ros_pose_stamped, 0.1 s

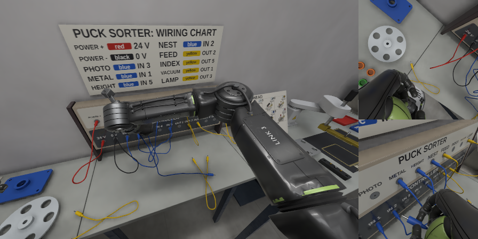R 547 33 253, 41 36 -84, 49 -86 -13, 0, tips 19 35 106, 19 55 108, 7 45 62, -10 43 56, -22 42 51. L 349 300 327, -4 -87 -49, -37 -44 82, 14, tips 17 -26 106, 17 -68 108, 7 -44 74, -10 -40 66, -21 -39 59. Base. Head -17 36. Camera 107 -23 608, 77 -24 -59, -29 -96 0
right_pose: {position: {x: 0.5466, y: 0.0325, z: 0.2529}, orientation: {x: -0.932, y: -0.226, z: -0.250, w: 0.131}}
right_gripper: {position: 0.0002}
right_thumb: {thumb_x: 0.0190, thumb_y: 0.0350, thumb_z: 0.1062}
right_index: {index_x: 0.0187, index_y: 0.0554, index_z: 0.1076}
right_middle: {middle_x: 0.0067, middle_y: 0.0450, middle_z: 0.0624}
right_ring: {ring_x: -0.0099, ring_y: 0.0433, ring_z: 0.0556}
right_little: {little_x: -0.0220, little_y: 0.0423, little_z: 0.0507}
left_pose: {position: {x: 0.3487, y: 0.3000, z: 0.3265}, orientation: {x: 0.845, y: -0.174, z: 0.077, w: 0.499}}
left_gripper: {position: 0.0141}
left_thumb: {thumb_x: 0.0171, thumb_y: -0.0265, thumb_z: 0.1065}
left_index: {index_x: 0.0173, index_y: -0.0675, index_z: 0.1080}
left_middle: {middle_x: 0.0066, middle_y: -0.0436, middle_z: 0.0737}
left_ring: {ring_x: -0.0096, ring_y: -0.0401, ring_z: 0.0659}
left_little: {little_x: -0.0211, little_y: -0.0392, little_z: 0.0593}
base: {forward: 0.0000, left: 0.0000, turn_left: 0.000}
head: {pan: -0.297, tilt: 0.627}

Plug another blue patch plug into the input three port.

right_pose: {position: {x: 0.5582, y: 0.0616, z: 0.2193}, orientation: {x: -0.946, y: -0.197, z: -0.244, w: 0.077}}
right_gripper: {position: 0.0000}
right_thumb: {thumb_x: 0.0201, thumb_y: 0.0500, thumb_z: 0.0981}
right_index: {index_x: 0.0226, index_y: 0.0387, index_z: 0.0950}
right_middle: {middle_x: 0.0067, middle_y: 0.0450, middle_z: 0.0623}
right_ring: {ring_x: -0.0100, ring_y: 0.0435, ring_z: 0.0555}
right_little: {little_x: -0.0216, little_y: 0.0424, little_z: 0.0506}
left_pose: {position: {x: 0.3486, y: 0.2999, z: 0.3264}, orientation: {x: 0.845, y: -0.174, z: 0.077, w: 0.500}}
left_thumb: {thumb_x: 0.0171, thumb_y: -0.0264, thumb_z: 0.1060}
left_index: {index_x: 0.0172, index_y: -0.0678, index_z: 0.1082}
left_middle: {middle_x: 0.0066, middle_y: -0.0436, middle_z: 0.0738}
left_ring: {ring_x: -0.0097, ring_y: -0.0403, ring_z: 0.0653}
left_little: {little_x: -0.0208, little_y: -0.0390, little_z: 0.0589}
